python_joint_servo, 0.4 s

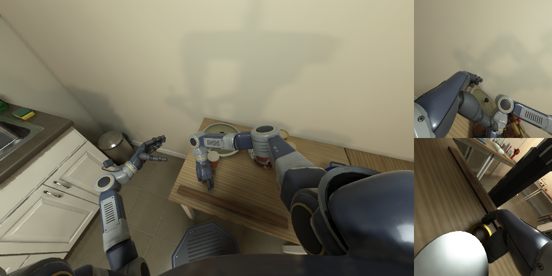R joints 11 60 -104 51 98 -89 -140, 385 -87 18, 0 0 -100, -100 -3 0, 88, tips 15 -5 124, 24 98 125, 6 98 125, -10 40 66, -21 39 60. L joints 9 2 8 90 86 -68 1, 479 91 235, 4 -100 -7, -100 -4 0, 96, tips 15 12 123, 21 -106 124, 4 -106 125, -12 -107 122, -27 -102 104. Torso joints 689. Base. Camera 107 -17 743, 60 -14 -79, -23 -97 0
right.servo_j([0.195, 1.044, -1.811, 0.897, 1.716, -1.561, -2.448])
right.gripper.move(0.088)
right.move_thumb(0.015, -0.005, 0.124)
right.move_index(0.024, 0.098, 0.125)
right.move_middle(0.006, 0.098, 0.125)
right.move_ring(-0.010, 0.040, 0.066)
right.move_little(-0.021, 0.039, 0.060)
left.servo_j([0.157, 0.030, 0.142, 1.568, 1.495, -1.188, 0.009])
left.gripper.move(0.096)
left.move_thumb(0.015, 0.012, 0.123)
left.move_index(0.021, -0.106, 0.124)
left.move_middle(0.004, -0.106, 0.125)
left.move_ring(-0.012, -0.107, 0.122)
left.move_little(-0.027, -0.102, 0.104)
torso.move(0.689)
base.move(0.000, 0.000, 0.000)

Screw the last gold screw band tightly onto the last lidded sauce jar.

right.servo_j([0.186, 1.038, -1.809, 0.882, 1.712, -1.556, -2.456])
right.gripper.move(0.076)
right.move_thumb(0.015, 0.005, 0.124)
right.move_index(0.024, 0.090, 0.125)
right.move_middle(0.006, 0.090, 0.125)
left.move_thumb(0.016, 0.013, 0.123)
left.move_index(0.021, -0.107, 0.124)
left.move_little(-0.028, -0.106, 0.101)
